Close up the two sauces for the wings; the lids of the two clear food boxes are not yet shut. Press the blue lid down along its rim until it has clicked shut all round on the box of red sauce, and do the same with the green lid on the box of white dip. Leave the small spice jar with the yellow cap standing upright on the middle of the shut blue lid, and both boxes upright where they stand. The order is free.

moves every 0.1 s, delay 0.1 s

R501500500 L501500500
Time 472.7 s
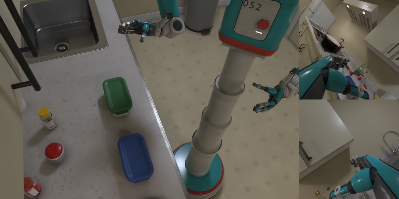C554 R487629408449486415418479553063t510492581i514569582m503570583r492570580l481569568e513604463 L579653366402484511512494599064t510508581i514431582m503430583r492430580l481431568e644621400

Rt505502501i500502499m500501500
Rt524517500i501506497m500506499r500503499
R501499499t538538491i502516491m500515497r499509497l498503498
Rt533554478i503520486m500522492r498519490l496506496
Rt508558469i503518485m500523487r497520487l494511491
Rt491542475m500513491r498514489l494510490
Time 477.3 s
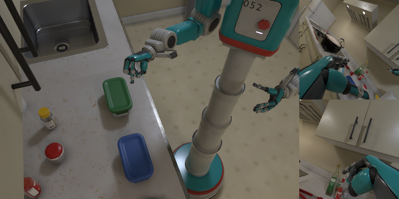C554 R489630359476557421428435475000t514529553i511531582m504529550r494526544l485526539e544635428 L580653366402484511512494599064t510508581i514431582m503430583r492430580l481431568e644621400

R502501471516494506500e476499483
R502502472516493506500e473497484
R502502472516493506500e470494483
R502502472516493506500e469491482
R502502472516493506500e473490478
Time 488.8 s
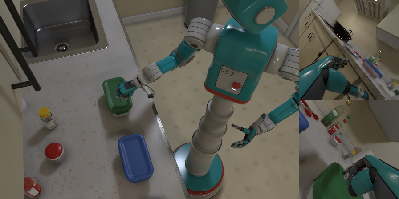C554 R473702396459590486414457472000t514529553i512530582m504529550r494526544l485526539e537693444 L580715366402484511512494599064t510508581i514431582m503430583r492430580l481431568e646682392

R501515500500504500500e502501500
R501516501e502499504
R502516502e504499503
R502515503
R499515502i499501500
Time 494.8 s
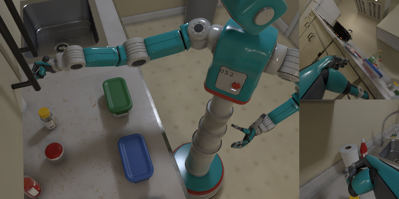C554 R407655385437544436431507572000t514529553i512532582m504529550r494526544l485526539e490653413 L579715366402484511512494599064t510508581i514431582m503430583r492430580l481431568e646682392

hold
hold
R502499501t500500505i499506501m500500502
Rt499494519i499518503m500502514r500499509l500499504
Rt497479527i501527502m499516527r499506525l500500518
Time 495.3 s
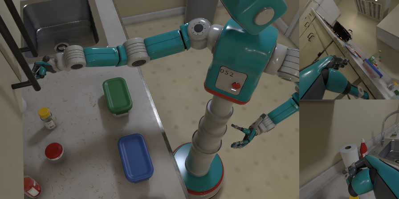C554 R407655385437544436431507572000t514529556i511534583m504528551r494526544l485526539e490653413 L579715366402484511512494599064t510508581i514431582m503430583r492430580l481431568e646682392

Rt497467522i502532499m499532529r497530535l498516530
Rt497470510i503523497m499538518r498540527l495539525
Rt499481501m500524506r499534511l496541510
Rm500513500r500519500l499525499
Rr500509499l501509497
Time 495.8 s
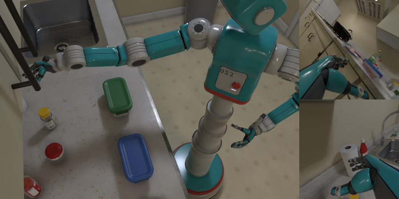C554 R407655385437544436431507572063t510494582i514569582m503566583r491564581l481562571e490653413 L579715366402484511512494599064t510508581i514431582m503430583r492430580l481431568e646682392

Rt500499500l500504498
R502503501t500499500 L501503501
R502509501l500502499e501510496 L501510501e500510496
R502516500e501519494 L501517500e501517495
R502522499e501524495 L501522500e500522496
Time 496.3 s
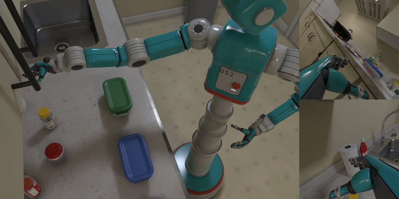C554 R407658386437544436431507572063t510492581i514569582m503569582r491570581l481568568e490658412 L579719366402484511512494599064t510508581i514431582m503430583r492430580l481431568e646686391

R502526500e501526496 L501526500e497524496
R502524501e501525497 L502525501e498523496
R503520501e500523497 L502521501e500521497
R503519501e500522497 L501520501e500520498
R502519501e500521497 L501520500e499520498
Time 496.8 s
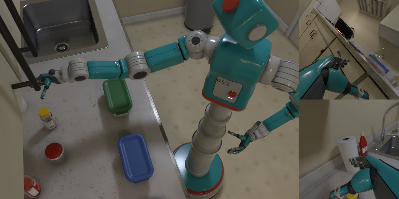C554 R407671385437544436431507572063t510492581i514569582m503569582r491570581l482569568e491671410 L579731366402484511512494599064t510508581i514431582m503430583r492430580l481431568e645698390

R502517501e500520496 L501518500e501519498
R502518501e500521496 L501519500e500520498
R502519500500500500500e500521497 L501520500e500520498
R502519500e500522497 L501520500e500520497
R502518501e500522496 L501519501e501520497
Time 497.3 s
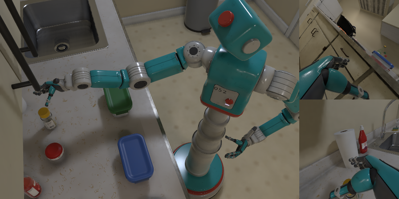C554 R407682385437544436431507572063t510492581i514569582m503569582r491570581l482569568e491683409 L579742366402484511512494599064t510508581i514431582m503430583r492430580l481431568e645708389

R502517501e500522495 L501518501e501519498
R502513501e500520495 L501515500e503517498
R503507501e500513495 L502509500e503511498
Re500504496 Le501504498
R502499501
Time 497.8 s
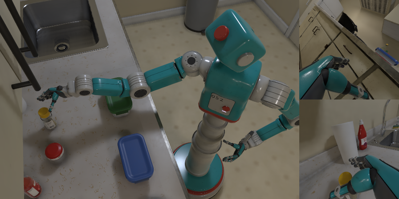C554 R407689385437544436431507572063t510492581i514569582m503569582r491570581l482569568e491691407 L579749365402484511512494599064t510508581i514431582m503430583r492430580l481431568e647715388

hold
hold
hold
R494509499
R487519497
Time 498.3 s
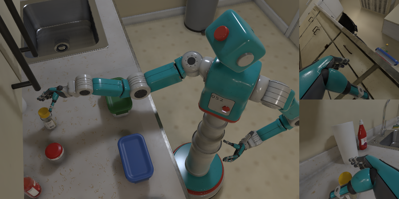C554 R406689385437544436431507572063t510492581i514569582m503569582r491570581l482569568e490690407 L580749366402484511512494599064t510508581i514431582m503430583r492430580l481431568e646715388

R491527497
R498532499
R503531499
R506526499500499500500
R506518500
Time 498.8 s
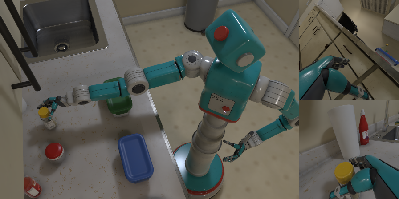C554 R403705384437544436431507572063t510492581i514569582m503569582r491570581l482569568e489685406 L579749366402484511512494599064t510508581i514431582m503430583r492430580l481431568e646715388

hold
hold
R503499500
hold
Rt501505501i500502499m500494500
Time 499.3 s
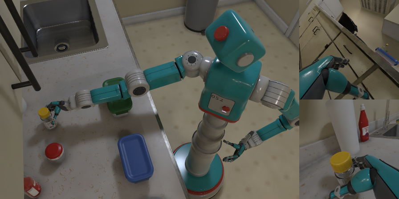C554 R404708383438544435430507572063t510492581i514569582m503569582r491570581l482569568e490686406 L580749366402484511512494599064t510508581i514431582m503430583r492430580l481431568e646715388

Rt501508502i501498501m500492501
Rt502519502i501492502m500492500
Rt501518501i502492502m499493500
Rt502519500i502492502m499492500
Rt502518497i501492501m500492499
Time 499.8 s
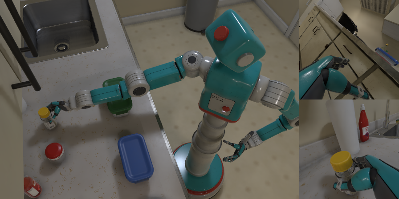C554 R404708383438544435430507572041t512510584i515562584m502560583r491570581l482569568e490686406 L579749366402484511512494599064t510508581i514431582m503430583r492430580l481431568e646715388

Rt502519496i500492501m500492499
Ri500492501
Rt501518496
hold
hold
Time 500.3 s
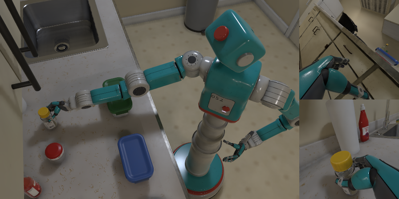C554 R404708383438544435430507572038t513512584i517561585m502560583r491570581l482569568e490686406 L580749366402484511512494599064t510508581i514431582m503430583r492430580l481431568e646715388

hold
R502497501
R503493500
R506489501e506523500
R512485503e509539503
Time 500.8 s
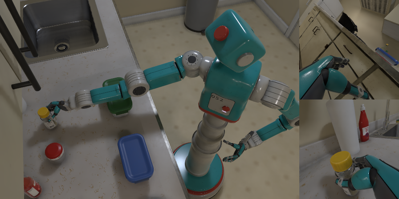C554 R403707383438544435431507572038t512512584i517561585m501559583r491570581l482569568e490689406 L579749366402484511512494599064t510508581i514431582m503430583r492430580l481431568e646715388

R516483505
R512486503
hold
hold
hold
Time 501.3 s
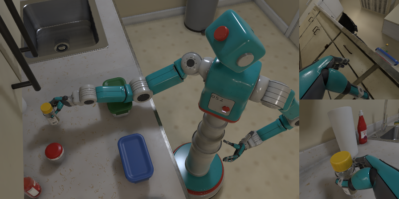C554 R408702384438544435431507572038t512512584i517561585m501559583r491570581l482569568e493698408 L580749366402484511512494599064t510508581i514431582m503430583r492430580l481431568e646715388

hold
hold
R502497502
hold
R501498501
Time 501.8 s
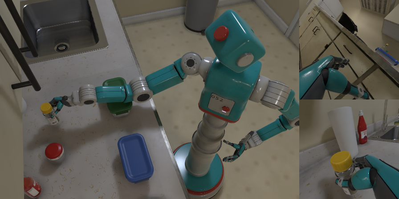C554 R408702384438544435431507572038t512512584i517561585m501559583r491570581l482569568e493698408 L580749366402484511512494599064t510508581i514431582m503430583r492430580l481431568e646715388

hold
hold
L501499500
R503494501e501495498 L501495500e500496499
R503487501e501487496 L501488501e500489499
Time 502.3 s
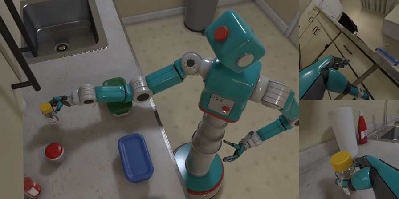C554 R408702384438544435431507572038t512512584i517561585m501559583r491570581l482569568e493697408 L579749365402484511512494599064t510508581i514431582m503430583r492430580l481431568e647715388

R502479501e501478495 L501481501e500483499
R502474501e501474495 L501476500e502479499
R502473501e501474496 L501474500e503477499
R502476501e501475497 L501477500e501479499
R502477501e501476498 L501479501e500480499
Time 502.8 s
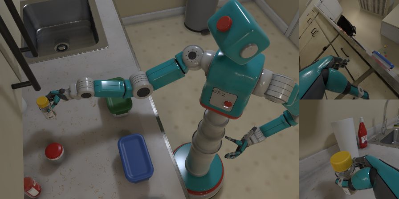C554 R408690385438544435431507572038t512512584i517561585m501559583r491570581l482569568e493685406 L579738365402484511512494599064t510508581i514431582m503430583r492430580l481431568e648703387

R502479501e501476498 L501480501e500481500
R502479500e501477498 L502480500e500481500
R502480500e501477499 L502481500e500481499
R502479501e501477499 L501480500e500481499
R503481501e501478499 L501482501e498482499
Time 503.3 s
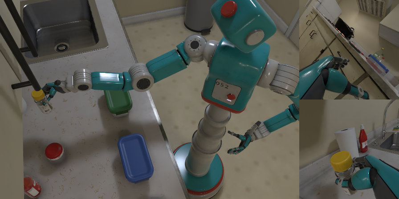C554 R407679384438544435431507572038t512512584i517561585m501559583r491570581l482569568e494673405 L579727365402484511512494599064t510508581i514431582m503430583r492430580l481431568e648693387

R503488500e501481499 L501488501e496486499
R502495501e501489499
hold
hold
hold
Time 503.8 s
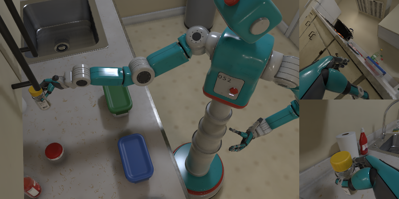C554 R408676384438544435431507572038t512512584i517561585m501559583r491570581l482569568e494668405 L579723366402484511512494599064t510508581i514431582m503430583r492430580l481431568e647689387

hold
R513499496500499500500
R524500490500497500500
R535501485500495500500 L502500500
R543502481500494500500
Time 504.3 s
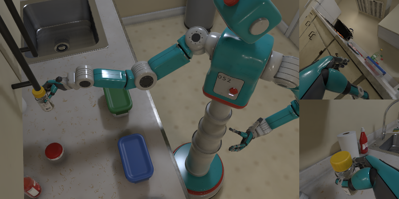C554 R414676381440544434429507570038t512512584i517561585m501559583r491570581l482569568e500677402 L579723366402484511512494599064t510508581i514431582m503430583r492430580l481431568e647689387

R547503480500494500500
R548503479500494500500
R548502478500494500500e528523497
R548502478500494500500e522521507
R548503478500493500500e518519513
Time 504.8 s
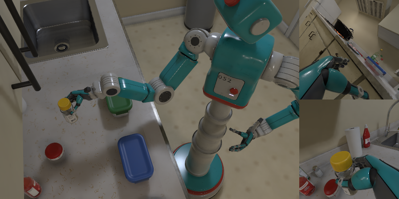C554 R438678369447544428422507562038t512512584i517561585m501559583r491570581l482569568e515691400 L579723365402484511512494599064t510508581i514431582m503430583r492430580l481431568e647689387

R547503478500493500500e514516515
R547503477500493500500e510512515
R548504477500493500500e506509514
R548504478500493500500e503506513
R547504478500494500500e504504507
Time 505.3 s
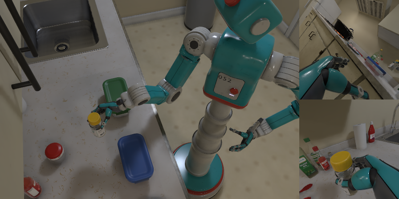C554 R463680356456544422415507552038t512512584i517561585m501559583r491570581l482569568e520698407 L580723365402484511512494599064t510508581i514431582m503430583r492430580l481431568e647689387

R546507478500494500500e505503503
R545511479500494500500e505503503
R537517483500496500500e506504504
R528522488e509505503
R518521493500499500500e505504504
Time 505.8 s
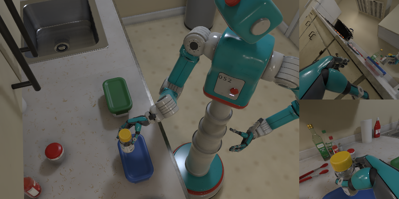C554 R485686345463544418411507544038t512512584i517561585m501559583r491570581l482569568e524700409 L580723365402484511512494599064t510508581i514431582m503430583r492430580l481431568e647689387

R510515496e498501505
R504508499e497499503
Re498499501
hold
hold
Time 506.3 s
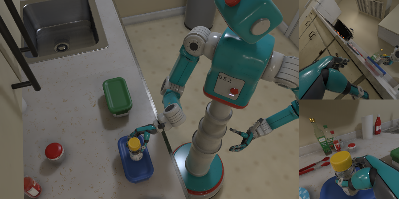C554 R489692343464544418410507543038t513512584i517561585m501559583r491570581l482569568e523700411 L580723365402484511512494599064t510508581i514431582m503430583r492430580l481431568e647689387

hold
hold
R499500501
hold
R499500501
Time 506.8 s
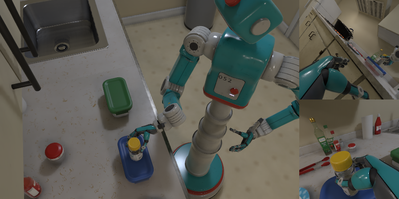C554 R489692343464544418410507543038t513512584i517561585m501559583r491570581l482569568e523700411 L580723365402484511512494599064t510508581i514431582m503430583r492430580l481431568e647689387

hold
hold
Rt500515498i499494501m500494500
Rt500506499i500498500m500498500
R498500502t500499500i500501500m500501500
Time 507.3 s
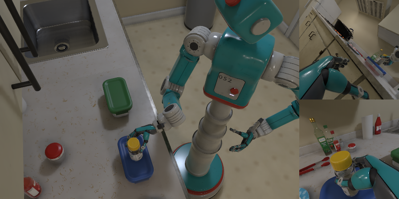C554 R489692343464544418410507543038t513512584i517561585m501559583r491570581l482569568e523700411 L580723365402484511512494599064t510508581i514431582m503430583r492430580l481431568e647689387

R497498503t500497500i500502500m500503500
R499486505498500501500t500496500m500506500
R502472507495500502500t499481497i499505499m500510500
R504460511492500504500t498481496i498506498m501508500
R506455514490500505500t498487497i498506498e494496494
